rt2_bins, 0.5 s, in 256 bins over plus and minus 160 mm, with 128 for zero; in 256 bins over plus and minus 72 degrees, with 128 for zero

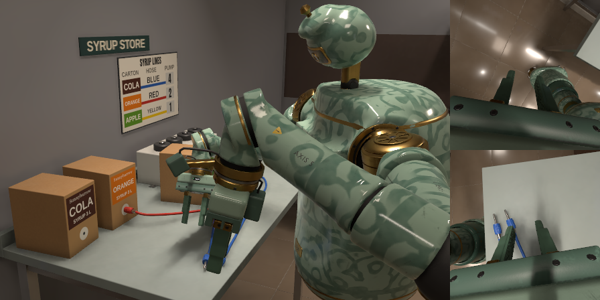R 398 -145 965, 17 46 -87, 93 -36 0, 35. L 366 338 1133, 19 -6 -98, -26 -97 1, 35. Base. Camera 406 908 1460, -8 -96 -28, -100 8 1

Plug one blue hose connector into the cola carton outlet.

0 112 144 92 128 127 145 180 128 128 128 128 128 128 173 128 128 128
